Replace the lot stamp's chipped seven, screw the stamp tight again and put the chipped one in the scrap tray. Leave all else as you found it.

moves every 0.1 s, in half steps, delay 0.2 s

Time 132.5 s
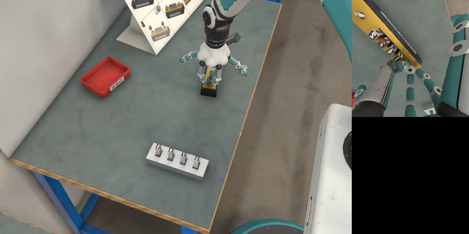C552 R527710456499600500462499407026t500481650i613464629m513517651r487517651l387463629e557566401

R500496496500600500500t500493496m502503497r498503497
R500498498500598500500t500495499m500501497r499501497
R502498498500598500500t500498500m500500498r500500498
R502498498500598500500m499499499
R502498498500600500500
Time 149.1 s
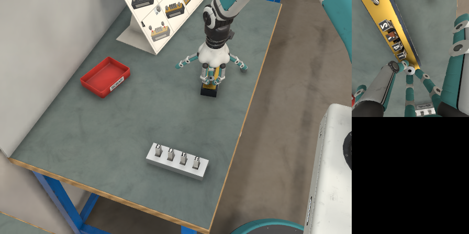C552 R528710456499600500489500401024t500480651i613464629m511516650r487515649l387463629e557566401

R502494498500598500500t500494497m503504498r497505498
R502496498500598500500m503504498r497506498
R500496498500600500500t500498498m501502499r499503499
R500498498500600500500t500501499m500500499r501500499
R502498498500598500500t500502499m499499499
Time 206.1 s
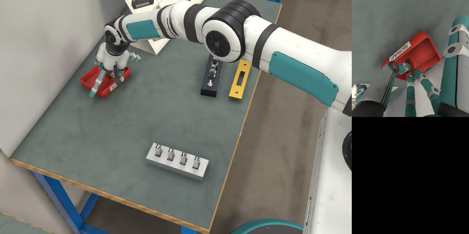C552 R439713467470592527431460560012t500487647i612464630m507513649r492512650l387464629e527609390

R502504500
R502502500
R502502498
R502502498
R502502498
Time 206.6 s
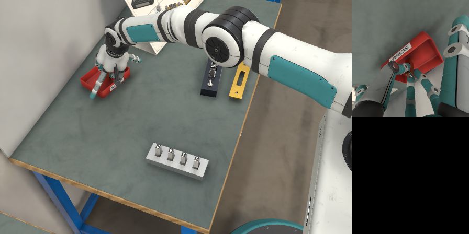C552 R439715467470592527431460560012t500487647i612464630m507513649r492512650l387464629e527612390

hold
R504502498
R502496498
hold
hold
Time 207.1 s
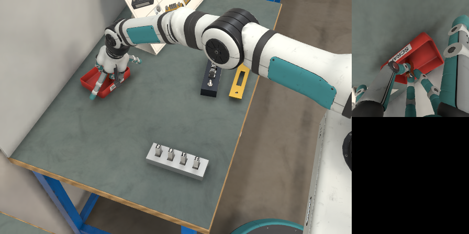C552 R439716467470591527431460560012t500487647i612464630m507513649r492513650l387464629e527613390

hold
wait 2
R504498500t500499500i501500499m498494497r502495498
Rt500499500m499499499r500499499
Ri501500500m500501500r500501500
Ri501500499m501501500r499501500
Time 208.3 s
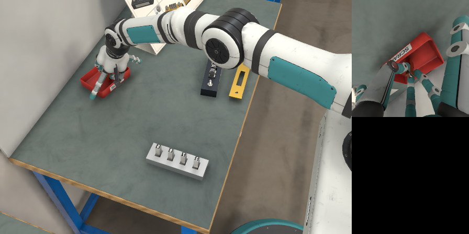C552 R439716467470592527431460560016t500485647i612464630m508515649r491514650l387464629e527613390

Rt500489500m506506498r494507498
Rt500489501m506507499r494507499
Rt500490501
Rt500491501
Rt500492501r499501500
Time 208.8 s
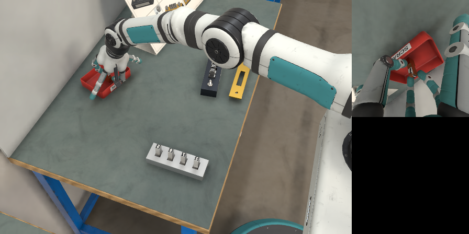C552 R439716467470591527431460560037t500474646i612463630m515521647r485522647l387464629e527613390

R504498496t500493501
R505490493
R507480493t500495502
R511468493t500498501
R513456491t500503500
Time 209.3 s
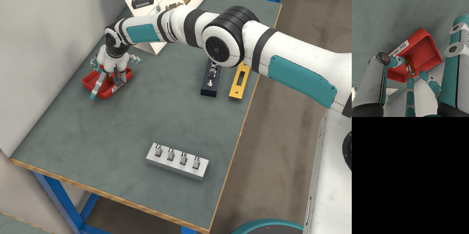C552 R439715467470592527431460560047t500465646i612463629m518525647r482525647l387464629e527611390

R515448486t500506500
R515452486
R509472491t500504500
hold
R502498498
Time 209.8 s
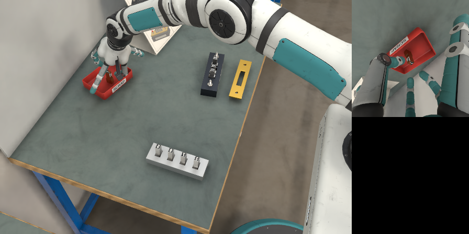C552 R442704464470591527431459560046t500468647i612463629m518525647r482525647l387464629e528595390

hold
hold
hold
hold
R502498502
hold
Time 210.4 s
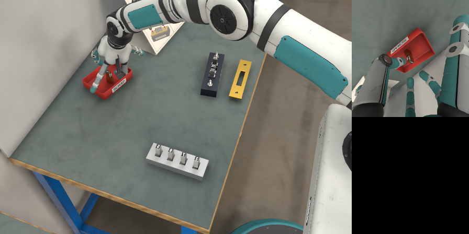C552 R442703464470592527431460560045t500470647i612463629m518525647r482525647l387464629e528594389

hold
hold
R512490483502492496500t500503500m499497500r502497500
R525480467501484492500t500506500m497495500r503495500
R535470454501476490500
R543468445503470488500t500502499m499499499r501498499
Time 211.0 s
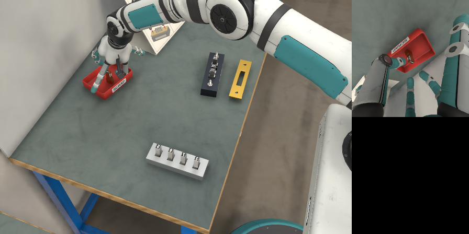C552 R443703463471592527429460558044t500470647i612463629m518525647r483524647l387464629e528592389

R542470441503468486500t500506498i499500501m496495498r504495498l502500502
R540476444501468486500t500501500i500500499m499498500r501499500l499500500
R539488446501468488500
R537496448501466490500i501500499
R537498448499466490500i504499496
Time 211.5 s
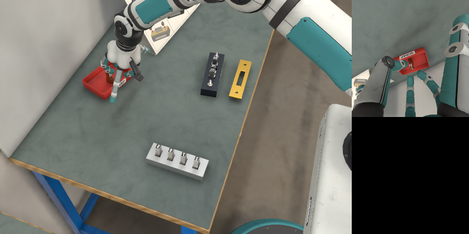C552 R454696449475594521412468535029t500478646i612463630m514519646r487518646l388463630e532573384

R537496448499466490500i504499496
R539496448499466490500
R539496448499466490500
R537496446499466490500
R534498444501466490500i504499496
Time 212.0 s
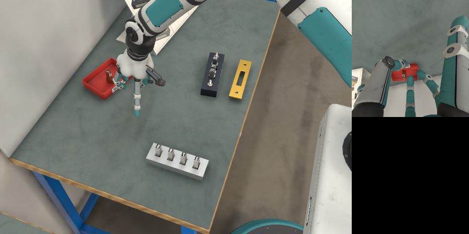C552 R464695434478596514403477505031t500477647i610464631m514519647r486519647l388464630e535563380

R535500446501466490500
R537500448499468490500
R537498448499468490500
R537498448499466492500i503499497
R537498446499466492500
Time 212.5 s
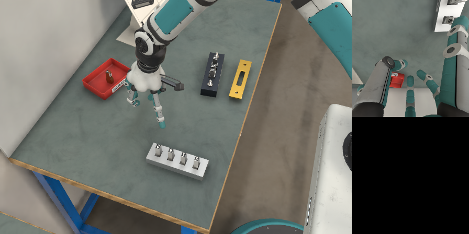C552 R474695419483598508405486473031t500477647i611464631m514519647r486519647l388464630e537555375

R537498446499466490500
R537498446501466490500
R537498446501466490500
R539498446499466490500
R539500446499466490500
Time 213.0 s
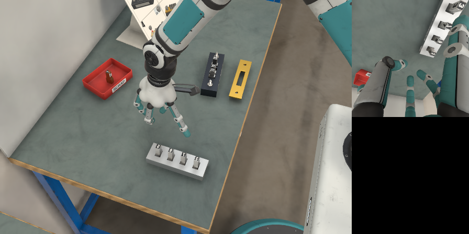C552 R484695404489599504418494443031t500477647i612464630m514519647r486519647l388464630e539549369

R539502448499466492500
R539504450499466492500
R543512451497466494500
R543520451498466496500
R538532458498470496500
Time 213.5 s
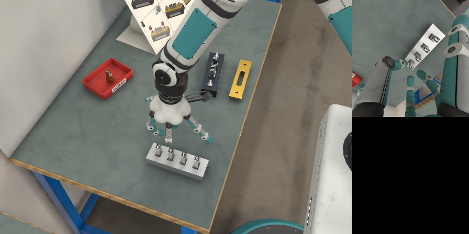C552 R494696390497600502440500420031t500477647i612464630m514519647r486519647l388464630e541545363

R529540467498474496500
R516538482498482498500
R508530495500490500500
R504516502
hold
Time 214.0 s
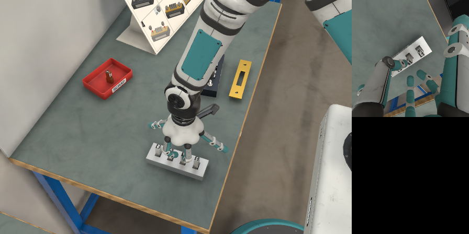C552 R503705380500600500463500407031t500477647i612464630m514519647r486519647l388464630e537548362

R502498502
hold
hold
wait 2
R502504502
R504512502
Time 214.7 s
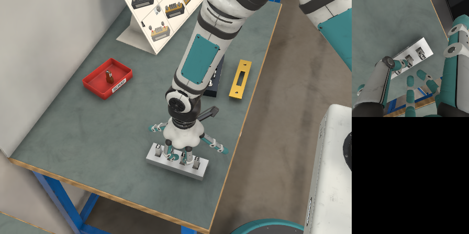C552 R503707380500600500465500406031t500477647i612464630m514519647r486519647l388464630e536549363

R504518504
R504522504
R502524504
R502522502
R502516500
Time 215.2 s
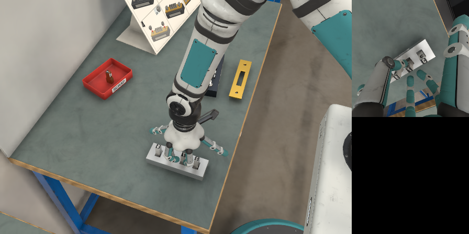C552 R503712380500600500465500406031t500477647i612464630m514519647r486519647l388464630e534552364

R502510500
hold
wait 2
Rt500506501m497497500r503496500
hold
Rt500507500m497497500
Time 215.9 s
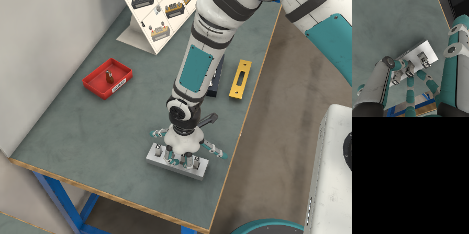C552 R503715381500600500465500406031t500477647i612464630m514519647r486519647l388464630e532555366

Rt500505499m497496500r503496500
Rr503496500
Rm497496500
Rm497496500r503496500
Rt500503499
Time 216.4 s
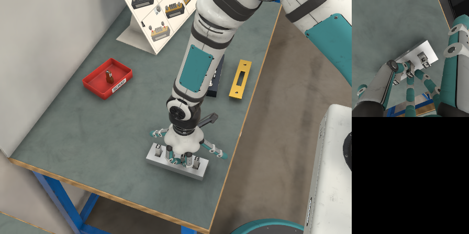C552 R503715381500600500465500406018t500485647i612464630m510514647r490514647l388464630e532555366

Rt500504499m498496500r503496500
Rt500506498m498496500
Rt500507497
Rt500508495m497496499r503495498
Rt500509494m496494498
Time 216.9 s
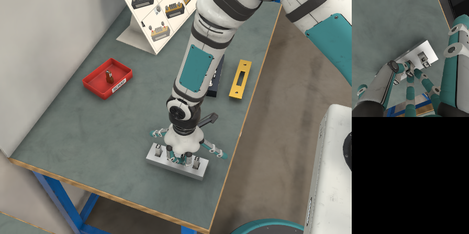C552 R503715381500600500465500406014t500485648i612464630m509512649r492512649l388464630e532555366

R502498500
R502496500
R502492500
R502490500
R504490500
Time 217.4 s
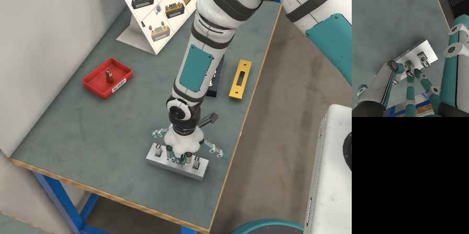C552 R503715380500600500465500406013t500486646i612464630m508512650r492512649l388464630e532555365

R504490502
R502488502
R502488502
R502488502
R500488502
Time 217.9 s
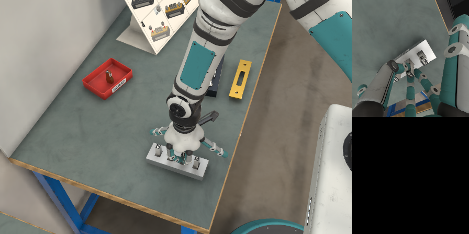C552 R503712380500600500465500406013t500486646i612464630m508512650r492512649l388464630e533553365

R500488500
R502488500
R502486500
R502486502
R502488502
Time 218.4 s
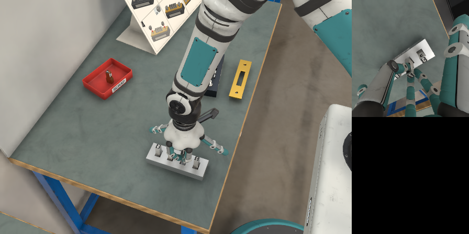C552 R503709380500600500465500406013t500486646i612464630m508512650r492513649l388464630e534551364

R502488500
R502486498
hold
hold
hold
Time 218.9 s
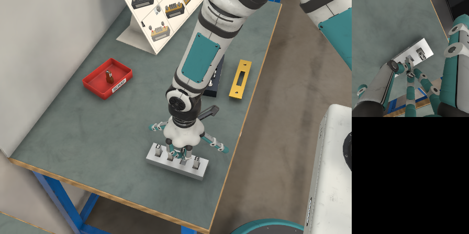C552 R503706380500600500465500406013t500486646i612464630m508512650r492513649l388464630e536549363

hold
hold
hold
R504498502
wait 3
R502480500
R502464502
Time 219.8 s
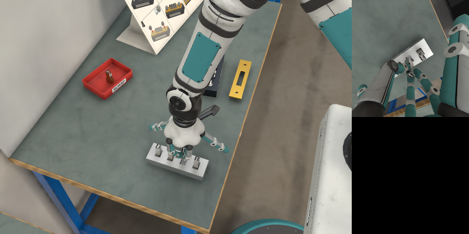C552 R503706381500600500465500406013t500486646i612464630m508512650r492513649l388464630e536549363

R505454512500504500500
R508452521498510500500
R512458537498516502500
R518470552498522502500
R520480560498526502500
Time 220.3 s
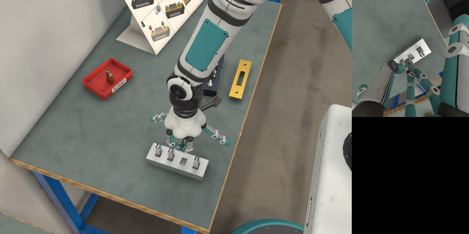C552 R504697383500600500461500408013t500486646i612464630m508512650r492513649l388464630e543543361

R519486562498526502500
R518492560498526502500
R520496560498528502500
R520498560500528504500
R522496560500526504500
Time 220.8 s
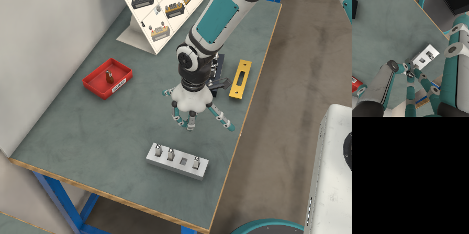C552 R508693398497600498441497419013t500486646i612464630m508512650r492513649l388464630e549541368

R524496560500526502500
R523496562498526502500
R522498560498526502500
R522496560500528502500
R520496560500528502500
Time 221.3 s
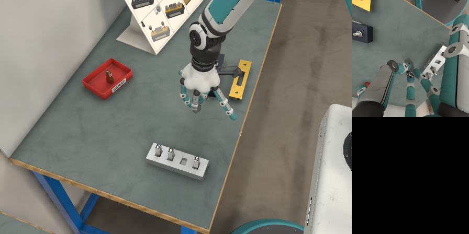C552 R513692415494600498423494437013t500486646i612464630m508512650r492513649l388464630e554543377

R520498558498526502500
R520498558498526502500
R520496560500526504500
R522498560500526504500
R524498560500528502500
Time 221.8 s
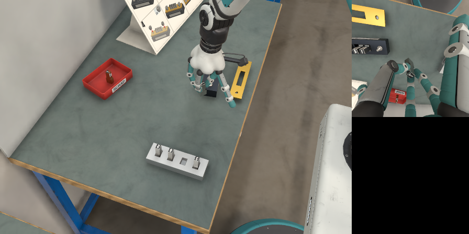C552 R518692432491600498409491459013t500486646i612464630m508512650r492513649l388464630e558547384

R524498560498528502500
R522494560498526502500
R520494556500526502500
R520496554500526504500
R520498556500526504500
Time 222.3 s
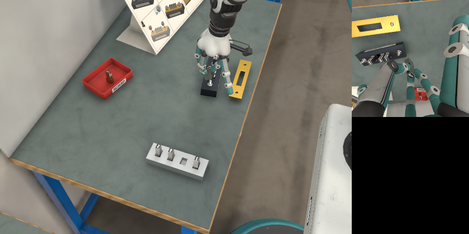C552 R524692449488599499402488484013t500486646i612464630m508512650r492513649l388464630e562551392

R520500560498528502500
R520502560498526502500
R520508558500524502500
R520514554500524502500
R515522547500520502500
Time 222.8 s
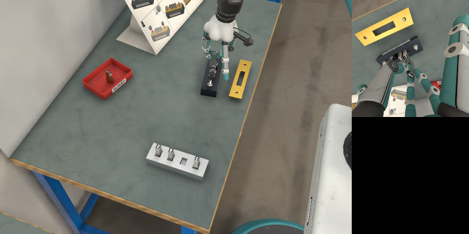C552 R529692466486599501401486509013t500486646i612464630m508512650r492513649l388464630e566558399

R511524527500512502500
R505524506
R502524496
R502524496
R502522498
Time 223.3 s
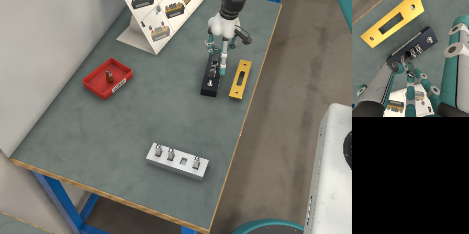C552 R532699476485599503404484524013t500486646i612464630m508512650r492513649l388464630e567566405

R502518500
R502516498
R502512496
R502506496
R502502496
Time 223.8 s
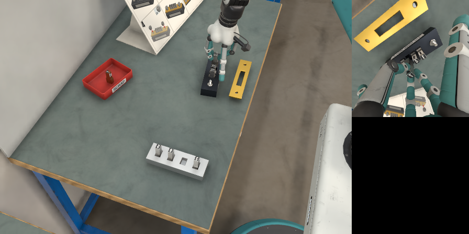C552 R532705476485599503404484524013t500486646i612464630m508512650r492513649l388464630e567570407

R500500498
hold
hold
hold
hold
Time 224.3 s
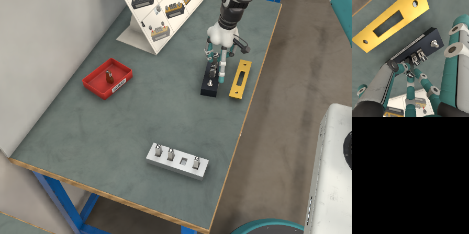C552 R532707476485599503404484524013t500486646i612464630m508512650r492513649l388464630e566571408

hold
R502496496
R501496494
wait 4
R502500496
hold
R501502494
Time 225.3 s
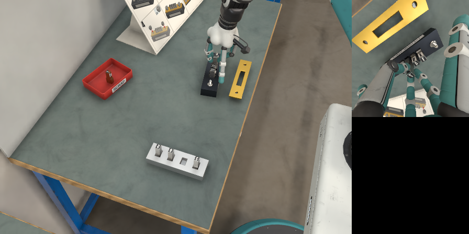C552 R532707476485599503404484524013t500486646i612464630m508512650r492513649l388464630e566571407

R500502496
hold
R500500498
R502500498
R502500498
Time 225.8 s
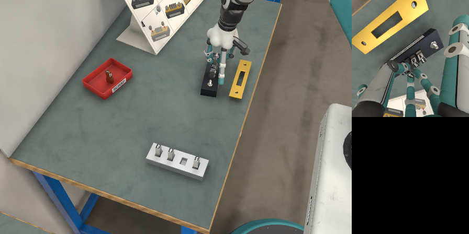C552 R532708475485599503404484524013t500486646i612464630m508512650r492513649l388464630e566571408

hold
R502500498
R502502498
R502502498
R502502498
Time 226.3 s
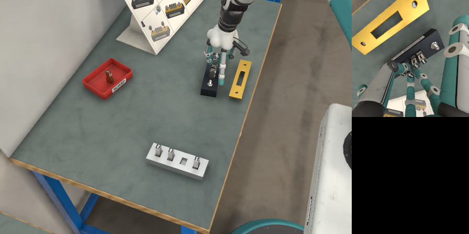C552 R532709475485599503404484524013t500486646i612464630m508512650r492513649l388464630e566572408

R502504498
R502506496
R502496496
Rt500498502
Rt500497503
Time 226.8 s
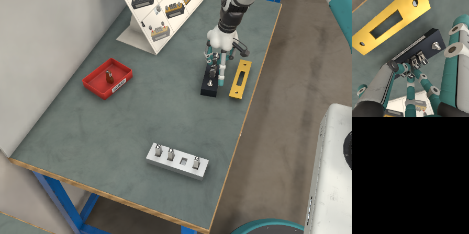C552 R532710476484599503404484524013t500487645i612464630m507513650r492513649l388464630e566573408

hold
Rt500501501
Rt500506498
R500498498t500511494
Rt500511493
